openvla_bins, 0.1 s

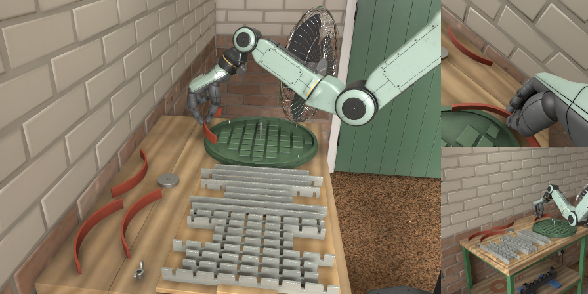R -48 -86 1205, 0 89 45, -100 -4 9, 0, tips 20 46 148, 30 64 150, 8 64 149, -14 51 67. Base. Camera 514, -1 -90 -44

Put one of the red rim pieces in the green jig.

131 130 126 127 129 131 0 128 128 128 128 128 128 128 128 128 128 128 128 128 128 128
